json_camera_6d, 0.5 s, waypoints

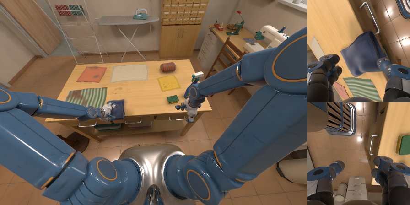R 204 69 629, 0 56 83, -8 -83 55, 56, tips 0 -40 116, 15 39 118, -15 39 118. L -301 69 746, 21 4 98, -35 94 4, 75, tips 0 49 116, 15 -48 118, -15 -48 117. Camera 1613, 0 -56 -83
{"right": {"position": [0.204, 0.069, 0.629], "rotation": [-0.997, 0.064, -0.045, -0.078, -0.828, 0.555], "gripper": 0.056, "thumb": [0.000, -0.040, 0.116], "index": [0.015, 0.039, 0.118], "middle": [-0.015, 0.039, 0.118]}, "left": {"position": [-0.301, 0.069, 0.746], "rotation": [0.912, 0.350, -0.214, -0.351, 0.936, 0.037], "gripper": 0.075, "thumb": [0.000, 0.049, 0.116], "index": [0.015, -0.048, 0.118], "middle": [-0.015, -0.048, 0.117]}}

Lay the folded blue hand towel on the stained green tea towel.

{"right": {"position": [0.204, 0.069, 0.629], "rotation": [-0.997, 0.064, -0.045, -0.078, -0.829, 0.555], "gripper": 0.056, "thumb": [0.000, -0.040, 0.116], "index": [0.015, 0.039, 0.117], "middle": [-0.015, 0.039, 0.118]}, "left": {"position": [-0.292, 0.094, 0.726], "rotation": [0.990, 0.051, -0.133, -0.037, 0.994, 0.103], "gripper": 0.076, "thumb": [0.000, 0.049, 0.116], "index": [0.015, -0.048, 0.117], "middle": [-0.015, -0.048, 0.117]}}
